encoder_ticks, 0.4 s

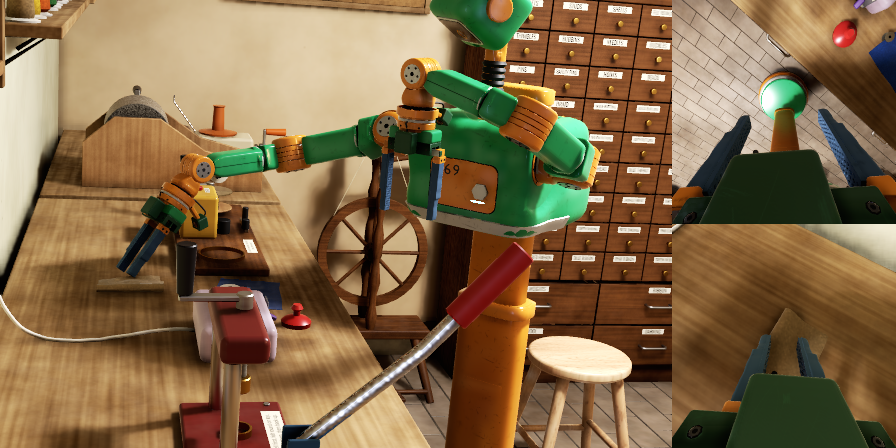R joints 27 69 -23 60 75 -47 -4, 445 -515 42, 59 -17 -79, -31 -95 -2, 31. L joints 112 2 -76 91 -67 103 -85, 277 -30 226, 0 0 -100, 0 -100 0, 80. Torso joints 804. Camera 1732 752 607, -82 -52 -25, -55 83 8
2352,2836,1792,2730,2898,1508,2006,31,3323,2070,1186,3087,1285,3224,1081,80,804

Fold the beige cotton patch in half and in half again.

2312,2880,1775,2832,2806,1474,2257,23,3323,2071,1186,3087,1285,3224,1081,80,804
